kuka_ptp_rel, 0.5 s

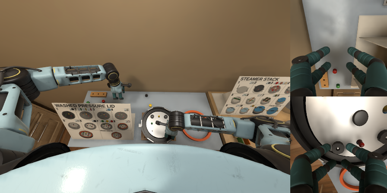R joints 32 51 -86 130 36 -87 98, 231 -154 91, -2 -8 -100, 96 -27 0, 29, tips 18 -23 131, 19 22 131, -19 12 128, -19 -13 128. L joints 81 42 -107 98 79 -69 58, 460 170 156, 0 0 -100, -100 3 0, 34, tips 18 25 131, 19 -25 131, -19 -25 131, -19 25 131. Torso joints 907. Base. Head 0 60. Camera 120 0 730, 49 0 -87, 0 -100 0

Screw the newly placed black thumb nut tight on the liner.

R: PTP_REL {A1 5.94, A2 0.07, A3 -5.90, A4 -0.38, A5 -0.36, A6 3.19, A7 -24.80}
R: GRIP(4.8)
R: SET_thumb({thumb_x 1.0, thumb_y 15.6, thumb_z -4.6})
R: SET_index({index_x 0.0, index_y -22.9, index_z -7.8})
R: SET_middle({middle_x 0.0, middle_y -17.6, middle_z -6.2})
R: SET_ring({ring_x 0.0, ring_y 17.7, ring_z -6.2})
L: PTP_REL {A1 0.04, A2 -0.11, A3 0.05, A4 -0.16, A5 0.12, A6 -0.09, A7 -0.08}
L: GRIP(33.9)
